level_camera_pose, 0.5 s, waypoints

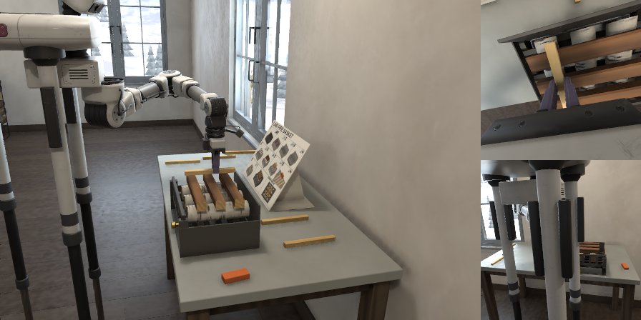R -79 470 1286, 0 100 0, 25 0 -97, 15. Base. Camera 1424, 1 32 95, 100 -2 0
R480617571500600500525500403015 B500500500

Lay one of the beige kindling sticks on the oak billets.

R480621571500600500525500403006
